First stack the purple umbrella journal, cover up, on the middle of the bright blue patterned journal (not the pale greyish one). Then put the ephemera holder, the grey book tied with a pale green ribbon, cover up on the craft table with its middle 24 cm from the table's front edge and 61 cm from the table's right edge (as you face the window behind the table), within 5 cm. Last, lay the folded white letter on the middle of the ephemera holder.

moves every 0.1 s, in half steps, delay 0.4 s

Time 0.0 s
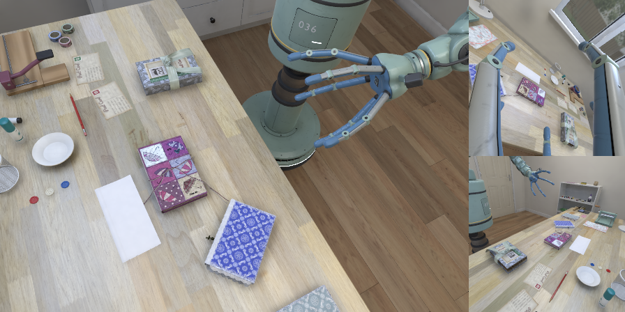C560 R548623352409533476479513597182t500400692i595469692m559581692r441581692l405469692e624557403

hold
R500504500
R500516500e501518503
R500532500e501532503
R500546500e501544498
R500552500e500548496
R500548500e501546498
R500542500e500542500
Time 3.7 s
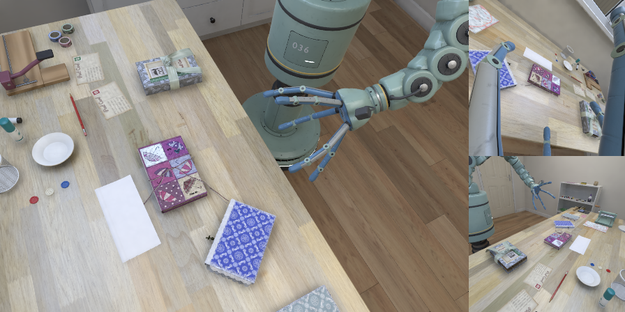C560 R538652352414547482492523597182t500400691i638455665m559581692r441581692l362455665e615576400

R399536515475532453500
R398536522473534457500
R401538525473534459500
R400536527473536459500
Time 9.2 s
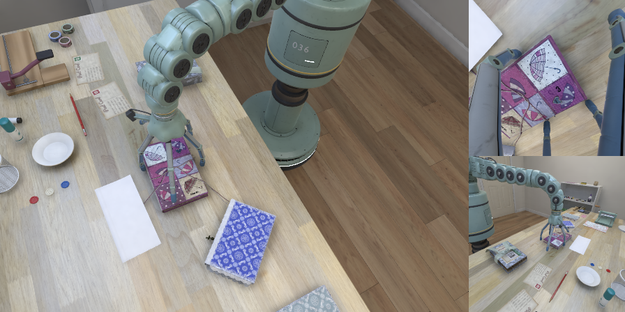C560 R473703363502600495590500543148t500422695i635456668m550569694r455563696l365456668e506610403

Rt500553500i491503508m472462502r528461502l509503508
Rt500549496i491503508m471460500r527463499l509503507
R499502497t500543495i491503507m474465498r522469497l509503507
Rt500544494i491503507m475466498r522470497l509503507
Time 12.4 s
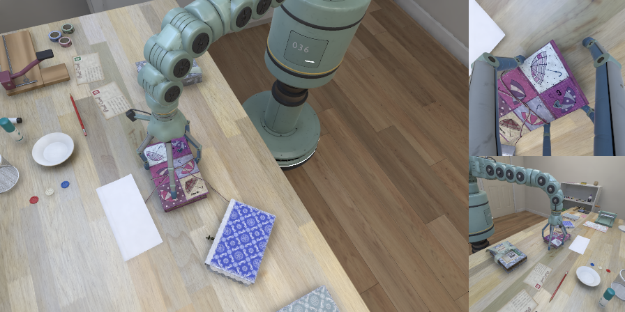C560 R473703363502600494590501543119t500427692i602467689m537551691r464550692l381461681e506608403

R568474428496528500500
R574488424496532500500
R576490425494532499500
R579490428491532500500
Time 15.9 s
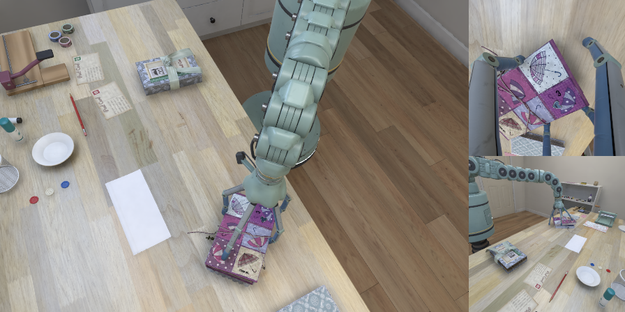C560 R528697316495598482595499470116t500427692i602467689m535548691r465549692l384462683e548608379

hold
hold
R501500498t500558490r525466492l506502503
Rt500543496i509497496m485479499r515479498l499500499
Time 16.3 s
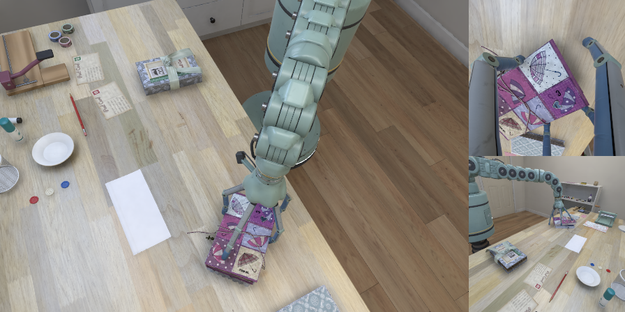C560 R528697316495598482595499470116t500426692i602467689m535548691r465548692l384462683e548607379

Rt500510502i524492486m503505503r497504502l488496492
Rt500486500i528491483m516521501r484522500l489497493
Rt500481499i523493484m518525499r482525498l483494487
Rt500481498i514495488m519526497r484522496
Rt500493499m507510498r495507498l491497492
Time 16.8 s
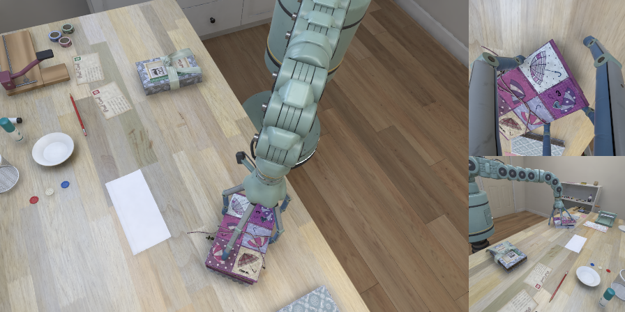C560 R528697316495598482595499469117t500427692i608465687m536549691r464549692l383462682e548608379

Rm500501500l496499496
R498500499t500501500m497496501r502497501l497499497
Rt500501500
Rl496499496
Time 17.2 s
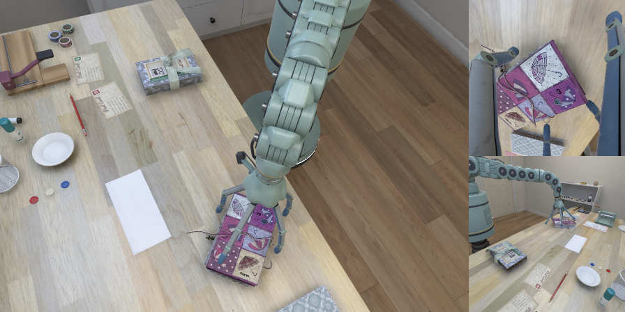C560 R528696316495598481595499470174t500408691i636456668m555576691r445576691l365456669e548607379

hold
hold
hold
R499474506500504500500
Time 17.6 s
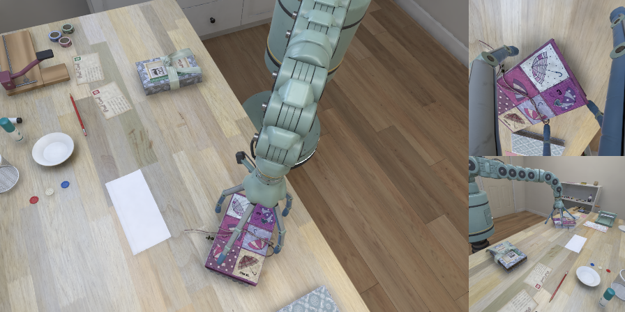C560 R528696316495598481595499470169t500409691i638455665m553573691r447574691l364456668e548607379

R494446513500508500500
R479430526498520499500
R467440540497532497500
R453458549494546495500
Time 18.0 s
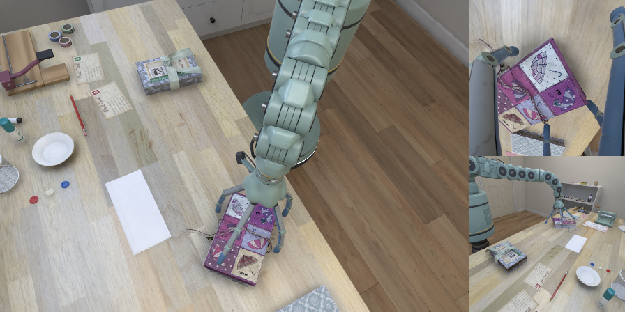C560 R528696316495598481595499469169t500409691i638455665m553573691r447573691l364456668e548607379

R442480555492554494500
R439496558490558493500
R440498560490558493500
R442496559490558493500
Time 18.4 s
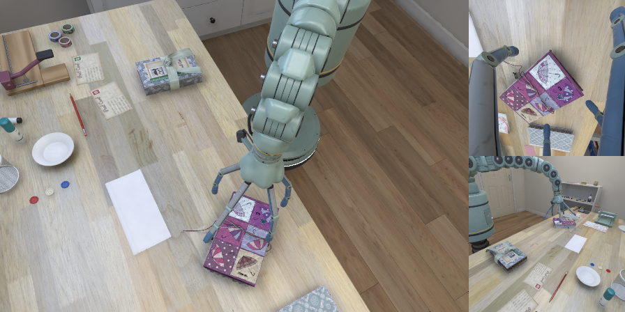C560 R523683322493598479588496453169t500409691i638455665m553573691r447573691l364456668e547589383

R442498559491558491500
R443498562489556491500
R443496562489556491500
R449498565490558489500
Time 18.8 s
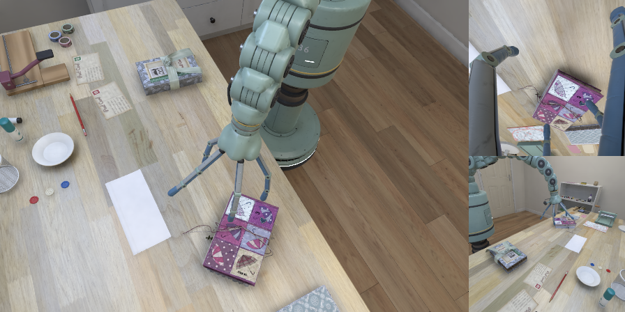C560 R510682334488596475560487421169t500409691i638455665m553573691r447573691l364456668e540578392

R450496561490558489500
R454498567492558490500
R452498566492556490500
R456498568491556487500
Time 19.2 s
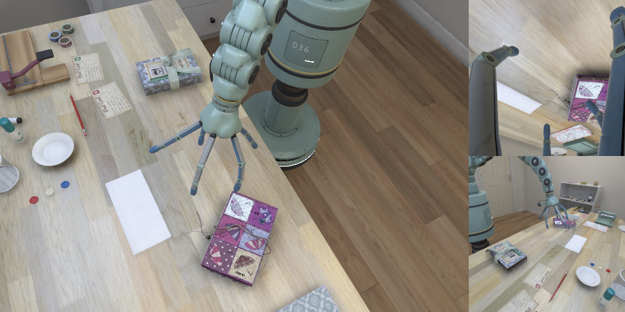C560 R497682347484595473522476405169t500409691i638455665m553573691r447573691l364456668e531574402

R458498569491558487500
R459496565490558489500e472488547
R463498567490558489500e473490549
R469500569490558489500
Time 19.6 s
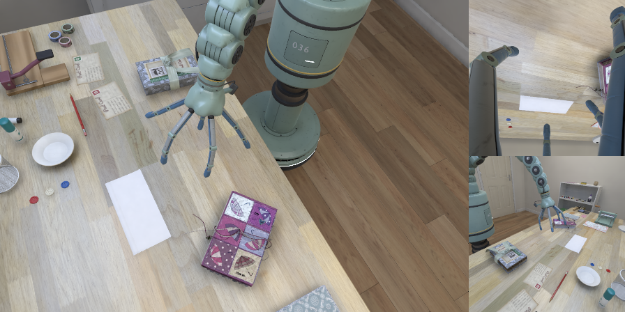C560 R487681361480594473479469407169t500409691i638455665m553573691r447573691l364456668e524570411

R466498570490556489500
R469496569490556489500
R470496570490558489500
R473498569490558489500
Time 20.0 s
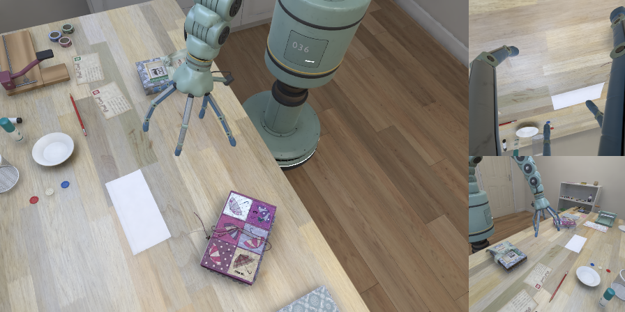C560 R478680375477594475440466428169t500409691i638455665m553573691r447573691l364456668e518567422

R477498571491556487500
R481498571491556487500
R481498571491558487500
R481498571492558488500
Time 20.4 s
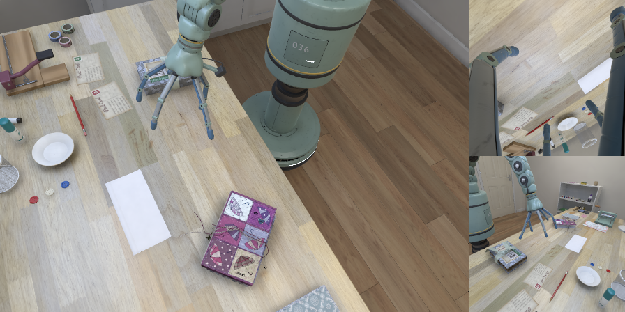C560 R471680390474594478413467462169t500409691i638455665m553573691r447573691l364456668e514564430

R482496569492556488500
R485496566492556488500
R487496567493558486500
R491498568493558486500
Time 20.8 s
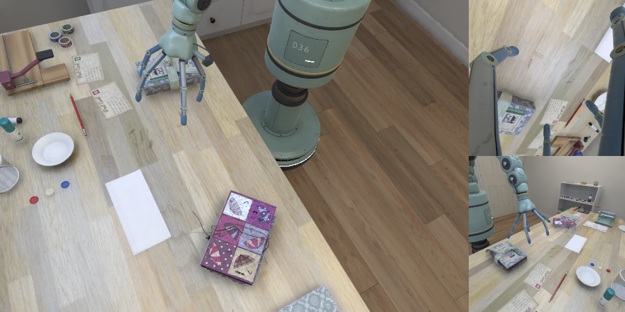C560 R467679405474595481403475504169t500409691i638455665m553573691r447573691l364456668e510562438

R492498567495556487500
R492498567496556485500
R493498565498556486500
R495502564500556485500
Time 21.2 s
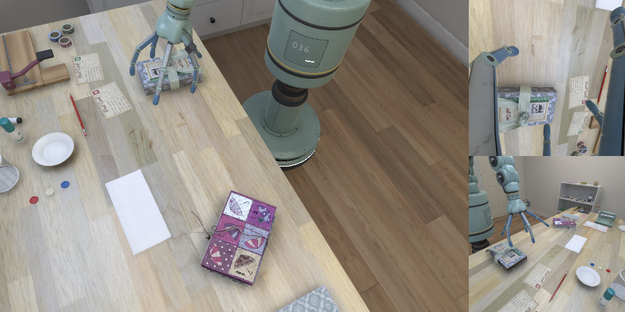C560 R464679420477596486412486545169t500409691i638455665m553573691r447573691l364456668e508560446

R494508557502552486500
R493530545504540482500
R497550531507526479500
R495556515506514481500
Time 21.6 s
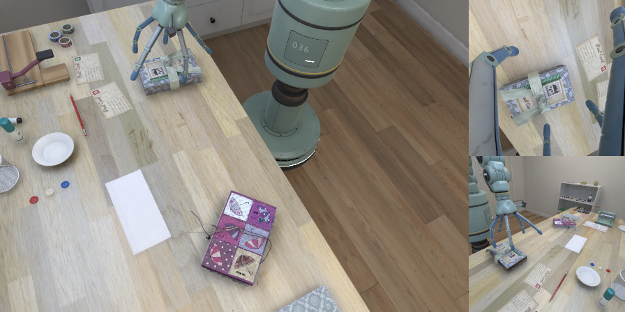C560 R462678435483598491437496578169t500409691i638455665m553573691r447573691l364456668e505559453

R498546505504506486500
R499526502503502493500
hold
hold
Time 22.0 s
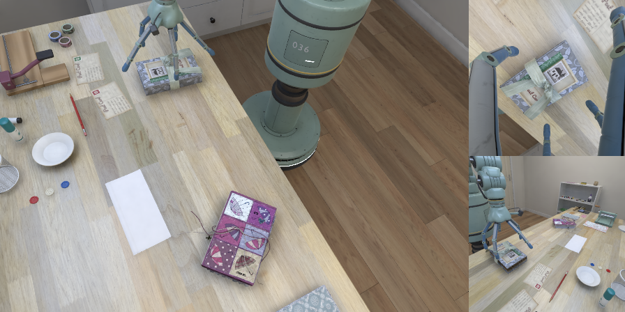C560 R462686444495600498460500592169t500409691i638455665m553573691r447573691l364456668e498564455

hold
hold
hold
hold
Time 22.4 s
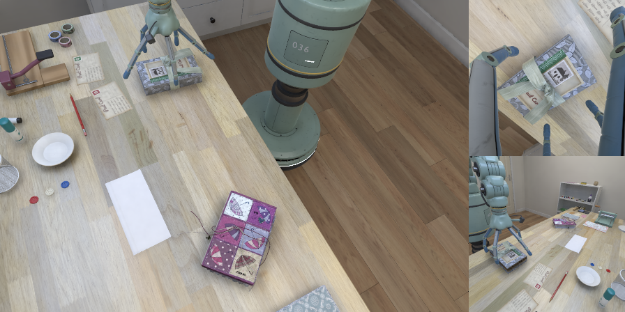C560 R462690444500600500462500592169t500409691i638455665m553573691r447573691l364456668e493571454

hold
hold
hold
hold
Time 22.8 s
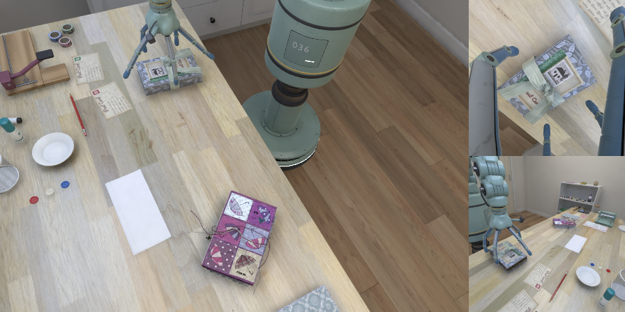C560 R462690444500600500461500592169t500409691i638455665m553573691r447573691l364456668e493571454

hold
hold
hold
hold
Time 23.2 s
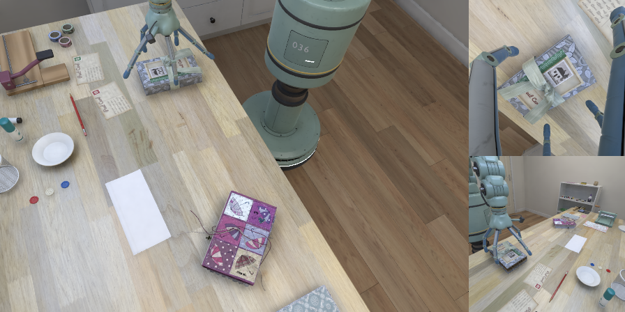C560 R462690444500600500461500592169t500409691i638455665m553573691r447573691l364456668e493571454

hold
hold
hold
hold
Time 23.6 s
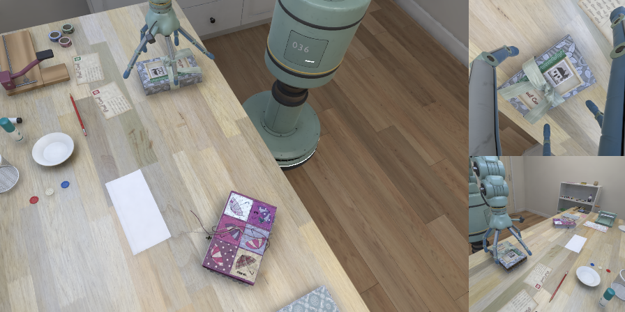C560 R462690444500600500461500592169t500409691i638455665m553573691r447573691l364456668e493570454

hold
hold
hold
hold
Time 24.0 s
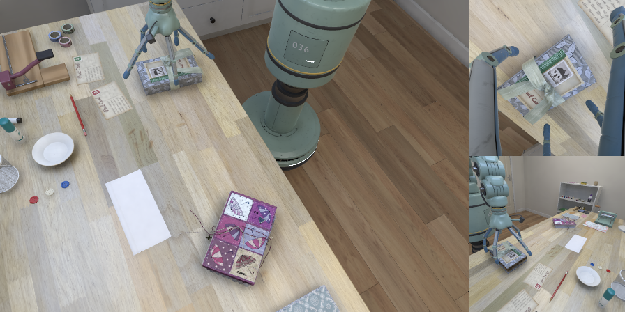C560 R462690444500600500461500592169t500409691i638455665m553573691r447573691l364456668e493571454

hold
hold
hold
hold
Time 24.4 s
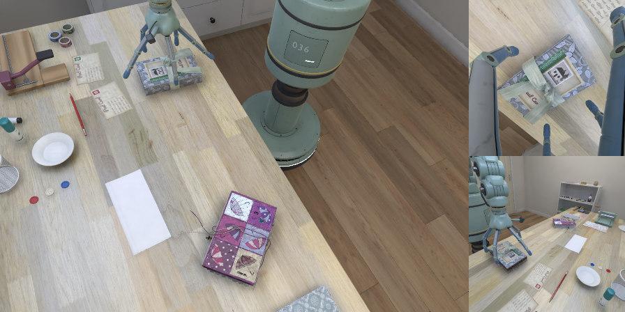C560 R462690444500600500461500592169t500409691i638455665m553573691r447573691l364456668e493570454

hold
hold
hold
hold
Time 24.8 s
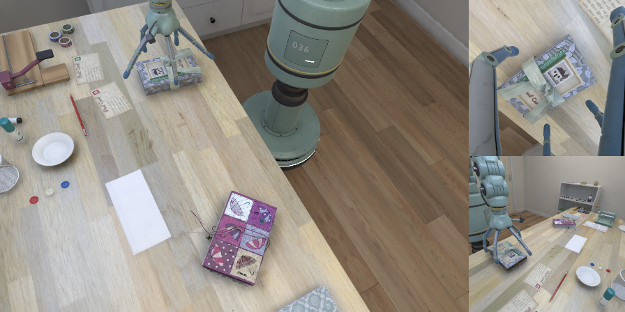C560 R462690444500600500461500592169t500409691i638455665m553573691r447573691l364456668e493570454

hold
hold
hold
R502516501
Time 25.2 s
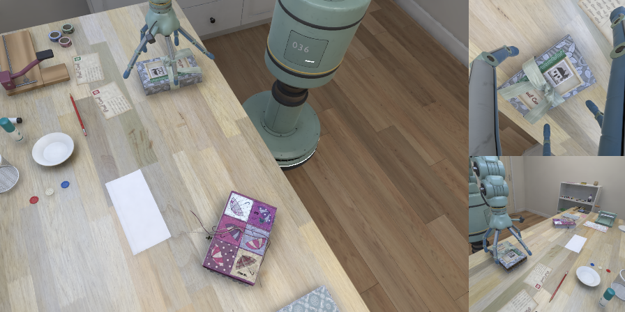C560 R462690444500600500461500592169t500409691i638455665m553573691r447573691l364456668e493570454

R504532502500498500500
R504544502
R504546502
R502540501
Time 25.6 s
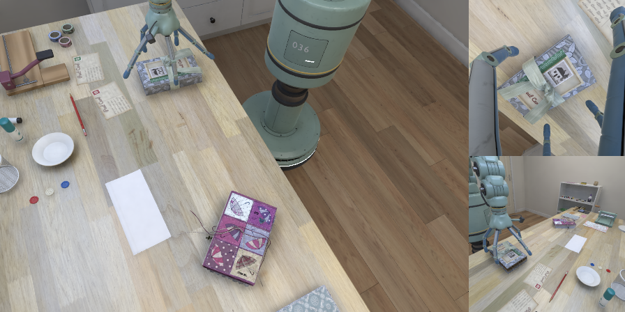C560 R462691444500600500461500592169t500409691i638455665m553573691r447573691l364456668e493571454

R500530500
R500516500
hold
hold
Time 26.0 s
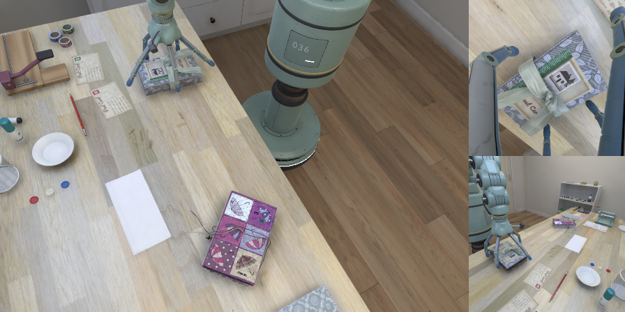C560 R462700444500600500461500592169t500409691i638455665m553573691r447573691l364456668e491577453

Rt500502500m498498500r502497500l497499497
Rt500508500m495493500r505493500
Rt500511500m493490500r507490500
Rt500510500m493491500r507490500
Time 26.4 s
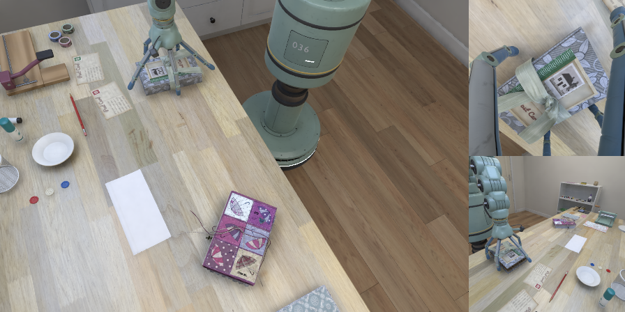C560 R462703444500600500461500592169t500409691i638455665m553573691r447573691l364456668e490580453

Rt500506500m493490500r507490500
Rt500505500m493490500r507490500
Rt500505500m493490500r507490500
Rt500507500m493490500r507490500
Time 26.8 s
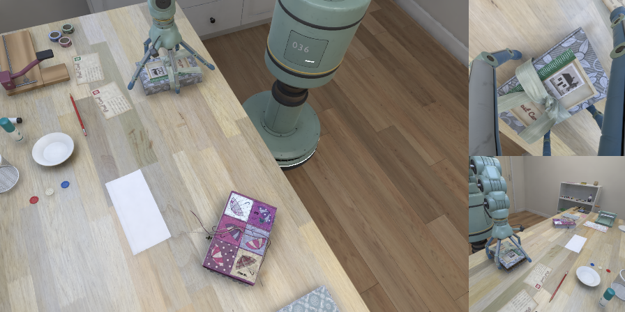C560 R462703444500600500461500592148t500419691i638455665m547565691r453565691l364456668e490580453

Rt500508500m501501500r500501500
Rt500509500
Rt500511500
Rt500511500
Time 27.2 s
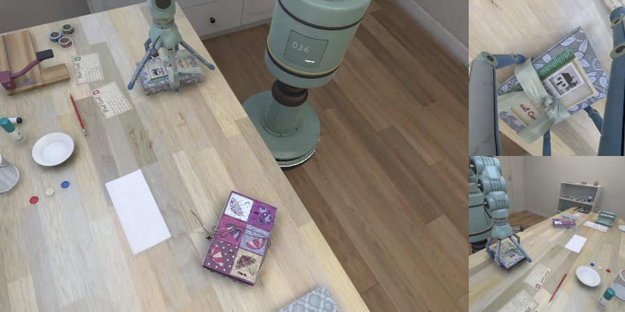C560 R462703444500600500461500592126t500426691i638455665m540554691r461554691l364456668e490580453

Rt500512500
Rt500508500i499500501m495493500r505493500l498499498
Rt500526498i496501504m485479500r515479500l501500501
Rt500543493i492503507m476466497r524466496l506502505
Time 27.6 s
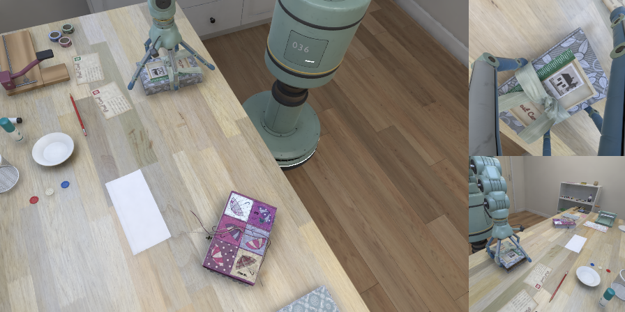C560 R462703444500600500461500592125t500433691i638455665m541557691r460556691l364456668e490580453

Rt500550490i491503507m473463495r527463494l510503508
Ri491503507m474464494l510503508
Rt500551489i491503507m474464493r526464493l509503507
Rt500552489i491503507m474464493r526464493l509503507
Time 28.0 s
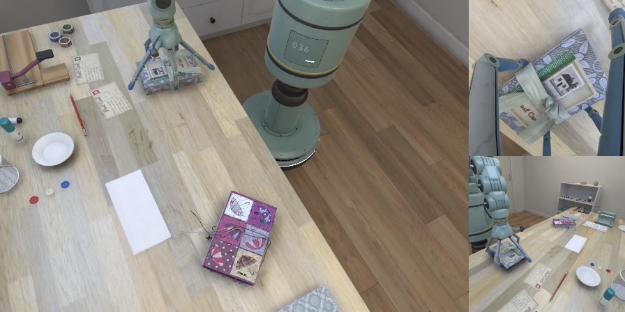C560 R462703444500600500461500592121t500435691i636456667m540555691r461554691l365456669e490580453

Rt500553489i490503506m474464493r527463493l509503506
Ri490503506m474464493l505502503
Ri490503506m474464493l501500501
Ri491503505m474464493r526464492l503501502
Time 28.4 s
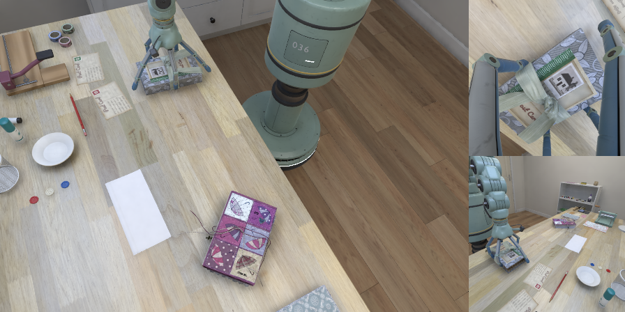C560 R462703444500600500461500592115t500436691i624460677m538552691r463551691l377460679e490580453

R501492498t500553488i491503505
R500470496i492502504r526464492l501500500
R499448482498498504500m474465493l500500499
R500440456496498509500l501500500
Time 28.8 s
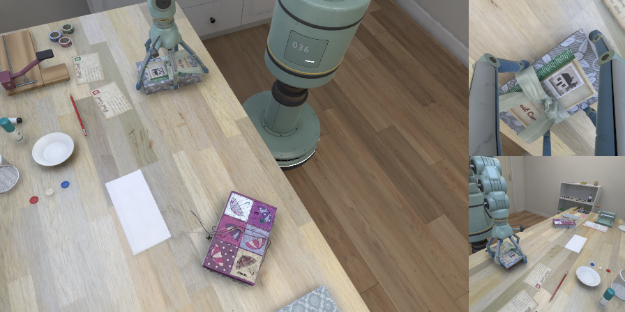C560 R462703444500600500461500592112t500437691i612464685m537550691r464549692l383462683e490580453

R505450427492498512500l505502502
R506468406492498512500l507502503
R504482394492496512500l506502503
R509492390l506502503
